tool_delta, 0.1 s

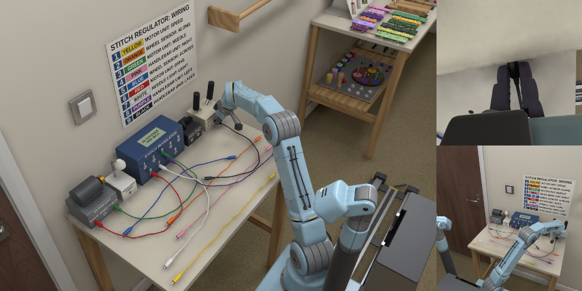R -8 1057 1308, -33 91 25, 59 0 80, 12. Base. Camera 1939, 0 67 74, 100 1 0

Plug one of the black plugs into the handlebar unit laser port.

R498500499500499500488 B500500500
